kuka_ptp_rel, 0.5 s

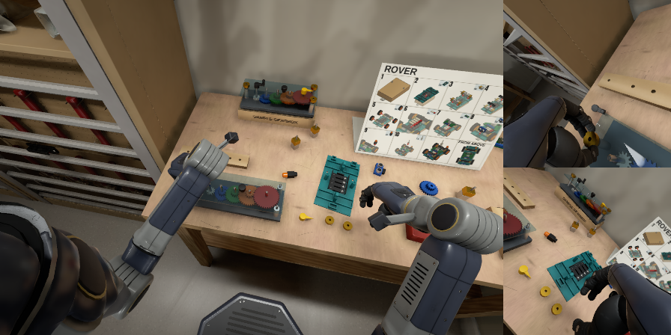R joints -24 3 38 125 16 -94 -24, 399 -219 144, 0 0 -100, 97 26 0, 36, tips 15 21 124, 24 72 126, 6 72 125, -10 40 66, -21 39 59. L joints 47 17 -66 105 -22 -105 75, 436 258 86, 0 0 -100, -46 -89 0, 17, tips 14 -31 123, 23 -63 125, 6 -62 125, -10 -43 56, -22 -42 51. Torso joints 654. Base. Head 12 55. Camera 103 16 684, 56 12 -82, 21 -98 0

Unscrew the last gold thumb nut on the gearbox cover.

L: PTP_REL {A1 -5.01, A2 2.28, A3 3.07, A4 -2.42, A5 0.66, A6 -4.90, A7 7.67}
L: GRIP(2.1)
L: SET_thumb({thumb_x 0.7, thumb_y 3.2, thumb_z 1.8})
